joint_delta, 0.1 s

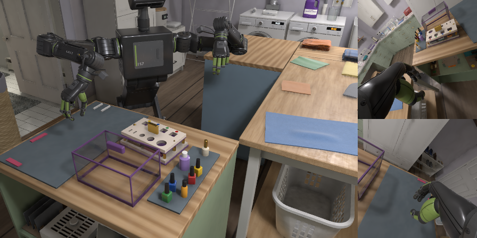R joints 120 56 -116 98 69 -97 102, 510 -408 140, 0 -3 -100, 39 -92 2, 28, tips 15 25 124, 24 68 126, 6 69 126, -10 40 66, -21 39 59. L joints 77 68 -42 125 88 -90 29, 400 249 204, 1 0 -100, -91 42 -1, 32, tips 15 -23 124, 24 -70 125, 7 -70 125, -10 -41 66, -21 -39 60. Torso joints 353. Base. Camera 1575 -387 698, -81 31 -50, 35 94 1

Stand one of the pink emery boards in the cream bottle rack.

R505540483462478564409501t500499500i500500500r500500500l500500500 L501499500500500499500501t500500500i500501500m500501500r500500500l500500500 B500500500
